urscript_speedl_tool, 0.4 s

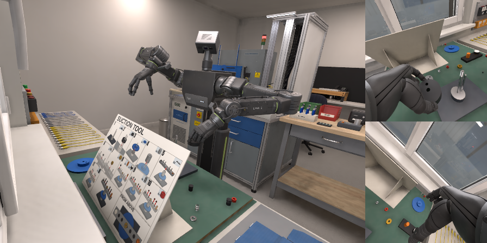R -175 123 874, 0 100 0, -74 0 -67, 81, tips 13 -10 103, 18 89 104, 3 89 105, -11 90 102, -24 88 86. L 75 293 758, -27 89 36, 74 -4 67, 33, tips 11 -9 104, 13 -71 105, 5 -38 53, -9 -36 47, -18 -35 43. Base. Camera 1273, 2 27 96, 100 -8 0

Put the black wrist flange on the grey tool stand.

speedl(in_tool([0.000, 0.000, 0.000, 0.00, 0.00, 0.00]), a=5) # right
rq_move(0) # right
set_thumb([0.000, 0.000, 0.000]) # right
set_index([0.000, 0.000, 0.000]) # right
set_middle([0.000, 0.000, 0.000]) # right
set_ring([0.000, 0.000, 0.000]) # right
set_little([0.000, 0.000, 0.000]) # right
speedl(in_tool([0.073, -0.010, -0.020, -0.32, -0.03, 0.67]), a=5) # left
rq_move(198) # left
set_thumb([0.000, 0.000, 0.000]) # left
set_index([0.000, 0.000, 0.000]) # left
set_middle([0.000, 0.000, 0.000]) # left
set_ring([0.000, 0.000, 0.000]) # left
set_little([0.000, 0.000, 0.000]) # left
set_base([0.000, 0.000, 0.000])
